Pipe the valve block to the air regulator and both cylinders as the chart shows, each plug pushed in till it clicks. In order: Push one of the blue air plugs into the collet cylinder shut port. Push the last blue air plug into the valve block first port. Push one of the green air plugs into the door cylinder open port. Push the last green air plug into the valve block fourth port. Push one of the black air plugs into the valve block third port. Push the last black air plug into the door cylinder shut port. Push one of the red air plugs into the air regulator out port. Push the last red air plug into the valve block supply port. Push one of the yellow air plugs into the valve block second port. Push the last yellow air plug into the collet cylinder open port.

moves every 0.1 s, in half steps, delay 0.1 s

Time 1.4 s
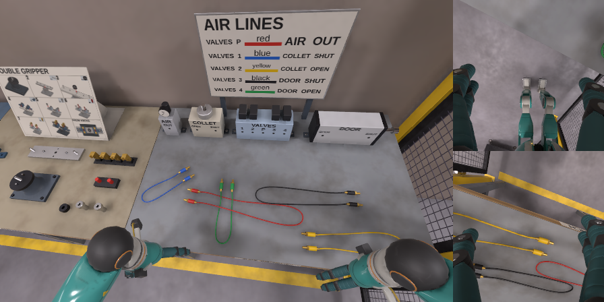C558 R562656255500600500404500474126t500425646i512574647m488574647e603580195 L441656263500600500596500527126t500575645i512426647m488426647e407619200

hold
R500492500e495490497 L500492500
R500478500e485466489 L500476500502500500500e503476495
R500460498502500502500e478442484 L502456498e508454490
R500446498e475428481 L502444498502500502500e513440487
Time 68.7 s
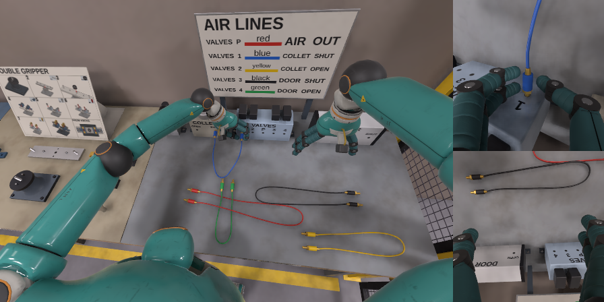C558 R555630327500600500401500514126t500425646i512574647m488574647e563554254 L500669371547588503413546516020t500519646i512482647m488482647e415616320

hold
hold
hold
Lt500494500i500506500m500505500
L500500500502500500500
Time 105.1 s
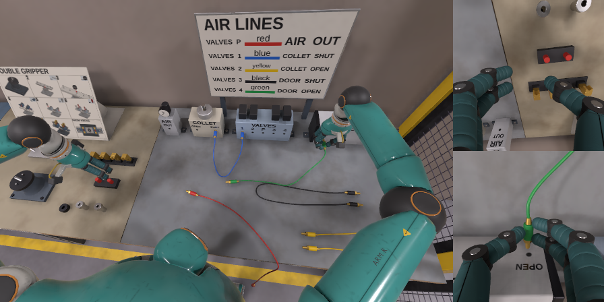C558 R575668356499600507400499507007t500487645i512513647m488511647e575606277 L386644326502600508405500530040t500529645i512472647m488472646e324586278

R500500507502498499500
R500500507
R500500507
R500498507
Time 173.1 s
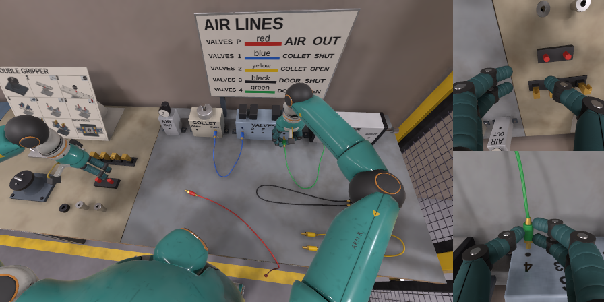C558 R540668361499600505400499508009t500487646i512513646m488512646e565608288 L386643326503600508405500530040t500529645i512472647m488472646e324585277

R502500506500502500500
R500500507
R500500507
R500498507
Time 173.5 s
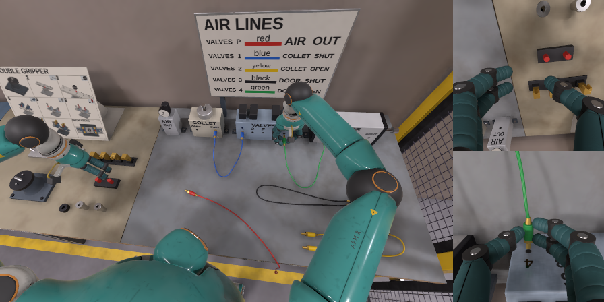C558 R540668363499600505400499509009t500487646i512513646m488512646e564608289 L386643326503600508405500530040t500529645i512472647m488472646e324585277

R500498507
R500500507
R500500507
R500500507
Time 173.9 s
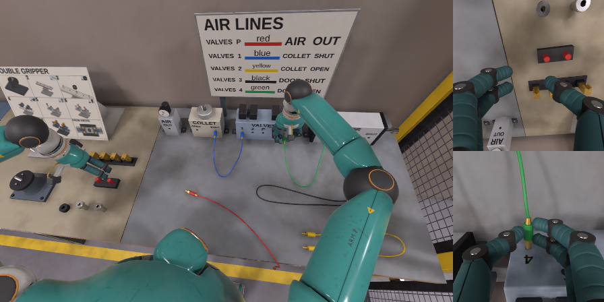C558 R540668364499600505400499509009t500487646i512513646m488512646e563608290 L386643326503600508405500530040t500529645i512472647m488472646e324585277

R500500507
R500500507
R502500509t500505498i500494498
Rt500506498
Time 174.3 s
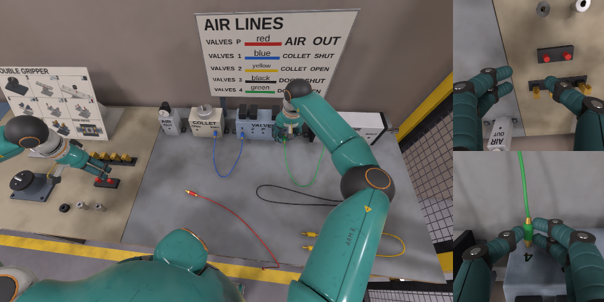C558 R540668365499600504400499509009t500487646i512513646m488512646e561608291 L386643326503600508405500530040t500529645i512472647m488472646e324585277

hold
Ri500497499m500497499
hold
Rm500496499
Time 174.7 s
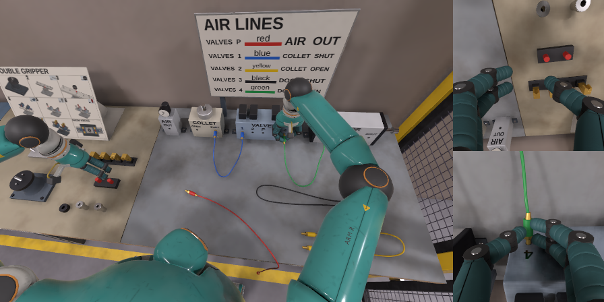C558 R541667366499600505400499509005t500489645i512510645m488511646e561608291 L386643326503600508405500530040t500529645i512472647m488472646e324585277

hold
hold
hold
hold
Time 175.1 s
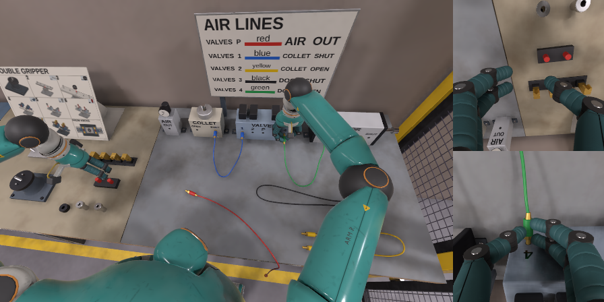C558 R540667366499600505400499509005t500489645i512510645m488510646e561608291 L386643326503600508405500530040t500529645i512472647m488472646e324585277

hold
hold
hold
hold
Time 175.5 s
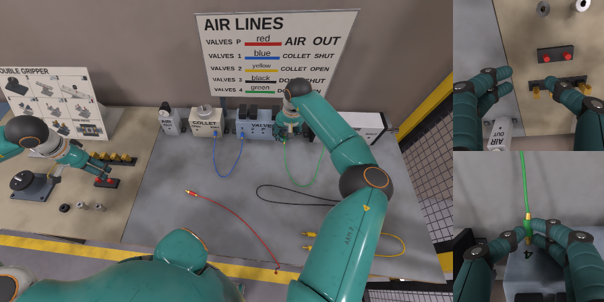C558 R540668366499600505400499509004t500489645i512510645m488510646e561608291 L386643326503600508405500530040t500529645i512472647m488472646e324585277

hold
hold
hold
hold
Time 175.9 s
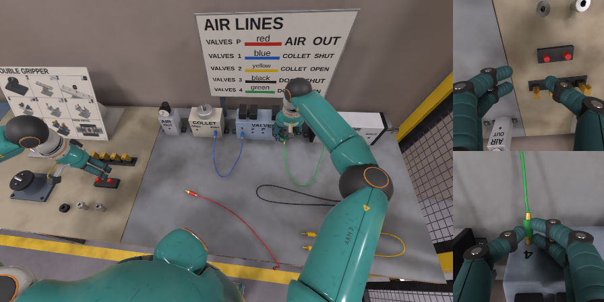C558 R540668366499600505400499509004t500489645i512510645m488510646e561608291 L386643326503600508405500530040t500529645i512472647m488472646e324585277

hold
hold
hold
hold
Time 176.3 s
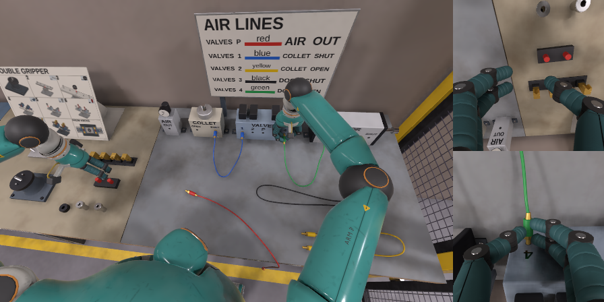C558 R540667366499600505400499509004t500489645i512510645m488510646e561608291 L386643326503600508405500530040t500529645i512472647m488472646e324585277

hold
hold
hold
hold
